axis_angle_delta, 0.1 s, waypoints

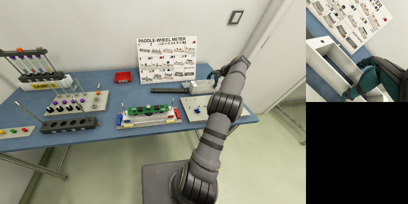R 566 -301 72, 0 0 -100, 100 1 0, 70, tips 12 -3 105, 20 79 106, 6 80 106. Base. Head -7 47. Camera 19 149 530, 68 -8 -73, -12 -99 0

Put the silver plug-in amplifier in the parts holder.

position: 0.0 -0.1 0.1; rotation: -0.08 -0.12 0.99 0.5; gripper: 7.3; thumb: 0.0 -0.1 0.0; index: 0.0 0.2 0.0; middle: 0.0 0.1 0.0
base: 0.0 0.0 0.0
head: 0.5 0.1
